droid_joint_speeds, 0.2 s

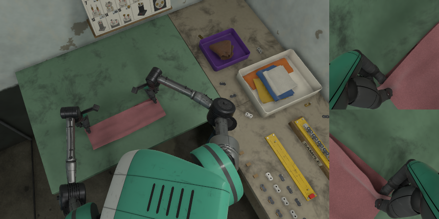R joints 57 38 -62 78 58 -81 26, 513 -205 847, -49 -6 -87, 86 12 -49, 0, tips 15 37 125, 17 52 126, 6 44 71, -10 42 62, -21 40 57. L joints 38 13 -26 77 24 -98 14, 509 149 847, -49 7 -87, -86 12 50, 0, tips 14 -39 124, 16 -55 126, 6 -43 70, -10 -41 61, -22 -40 56. Torso joints 312. Base. Camera -14 -11 2042, 35 -17 -92, -44 -90 0

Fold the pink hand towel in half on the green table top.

[0.00, 0.02, 0.01, 0.04, 0.01, -0.01, 0.01, 1.00, 0.002, -0.010, -0.004, -0.002, 0.015, -0.004, 0.000, -0.003, 0.005, 0.000, 0.000, 0.000, 0.001, 0.001, 0.005, -0.01, 0.01, 0.00, 0.04, 0.00, -0.02, 0.01, 0.97, 0.002, 0.022, 0.000, 0.000, -0.021, -0.002, 0.000, 0.000, 0.000, 0.000, 0.002, 0.005, 0.000, 0.000, 0.000, 0.000, 0.000, 0.000, 0.00]
